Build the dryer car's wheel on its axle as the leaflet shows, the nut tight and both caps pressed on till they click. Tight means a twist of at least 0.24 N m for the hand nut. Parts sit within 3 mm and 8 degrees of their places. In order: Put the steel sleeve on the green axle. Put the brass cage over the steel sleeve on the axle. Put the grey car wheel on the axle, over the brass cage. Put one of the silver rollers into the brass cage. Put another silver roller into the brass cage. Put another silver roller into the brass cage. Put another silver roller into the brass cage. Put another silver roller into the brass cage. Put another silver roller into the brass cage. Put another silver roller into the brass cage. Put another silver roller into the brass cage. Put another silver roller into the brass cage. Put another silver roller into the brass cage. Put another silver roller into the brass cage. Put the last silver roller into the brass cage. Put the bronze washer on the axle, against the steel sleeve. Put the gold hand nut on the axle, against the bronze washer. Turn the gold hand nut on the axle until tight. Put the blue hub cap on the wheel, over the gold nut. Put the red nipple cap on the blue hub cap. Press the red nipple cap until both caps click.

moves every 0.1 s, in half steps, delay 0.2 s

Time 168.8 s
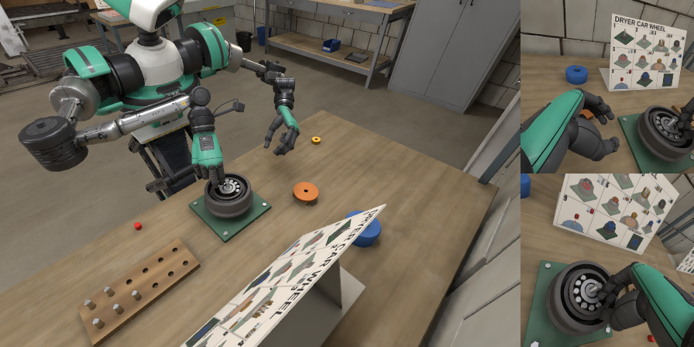C543 R471624380500600500524500403012t514532624i524557626m506559625r490543556l478542551e389581365 L511619409446567449431500572028t515475624i524432625m506432625r490459566l478460560e516611534

R474462456500486500500t500499500l500500504e448484492
R456494421500474500500r500498503l500499504
R441514395500466500500r500498504l501499504
R435518385500462500500l501499503
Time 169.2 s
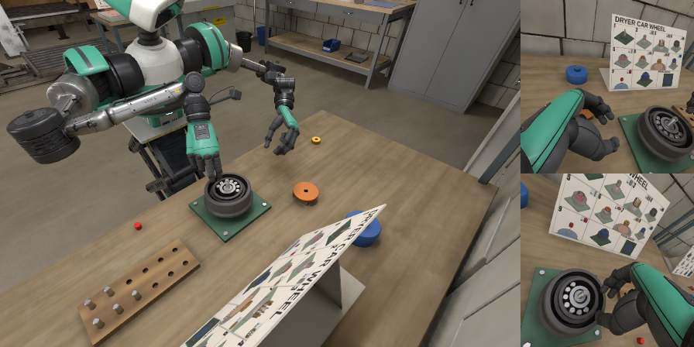C543 R467616372500600500532500405028t515525624i524569626m506568625r490541561l478540556e379578363 L511619409446567448431500572028t515475624i524432625m506432625r490459566l478460560e516611534

R435520385500462500500r500500502
R437520388500464500500
R439522388501464498500r500501501
R437522386499462497500r500501501
